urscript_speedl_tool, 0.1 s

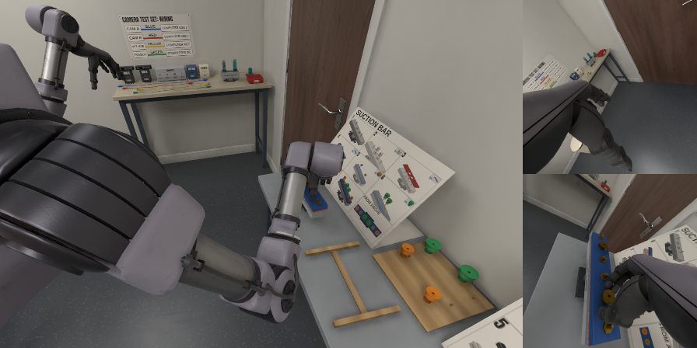R 169 521 579, 1 100 -1, 22 1 98, 33, tips 14 22 124, 23 70 125, 5 70 125, -12 42 60, -27 38 55. L -555 277 895, 0 100 0, -35 0 -94, 96, tips 15 12 123, 26 -105 124, 5 -106 125, -16 -106 122, -40 -102 103. Base. Camera 623, 0 62 79, 100 -1 0

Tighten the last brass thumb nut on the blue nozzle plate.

speedl(in_tool([0.003, 0.005, 0.004, -0.05, -0.06, -2.06]), a=5) # right
rq_move(167) # right
set_thumb([0.000, 0.000, 0.000]) # right
set_index([0.000, 0.000, 0.000]) # right
set_middle([0.000, 0.000, 0.000]) # right
set_ring([0.001, -0.002, 0.017]) # right
set_little([0.000, 0.000, 0.000]) # right
speedl(in_tool([0.000, 0.000, 0.000, 0.00, 0.00, 0.00]), a=5) # left
rq_move(0) # left
set_thumb([0.000, 0.000, 0.000]) # left
set_index([0.000, 0.000, 0.000]) # left
set_middle([0.000, 0.000, 0.000]) # left
set_ring([0.000, 0.000, 0.000]) # left
set_little([0.000, 0.000, 0.000]) # left
set_base([0.000, 0.000, 0.00])
